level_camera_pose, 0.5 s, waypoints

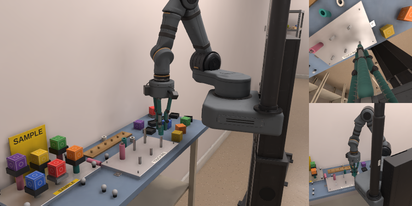R 29 438 1094, 0 100 -1, 27 1 96, 19. Base. Camera 543, 0 29 96, 100 0 0
R507610524500600499527501596019 B500500500

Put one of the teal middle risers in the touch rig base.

R508615524500600499527501596000
